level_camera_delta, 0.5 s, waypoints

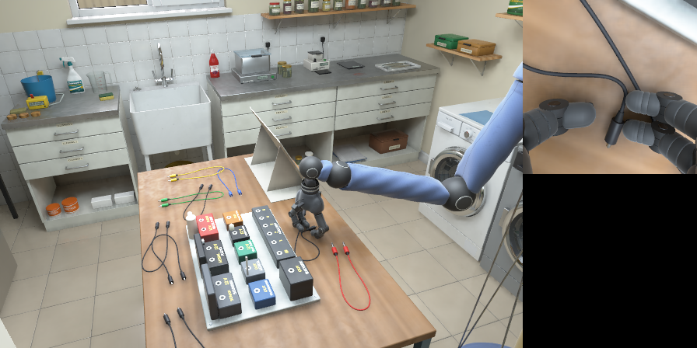R 141 866 1087, 0 100 0, -64 0 77, 26, tips 0 -25 159, 15 24 161, -15 24 160. Base. Camera 871, -2 50 87, 100 3 0

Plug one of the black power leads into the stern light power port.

R499503506500515500499t500499500i500499499m500500500
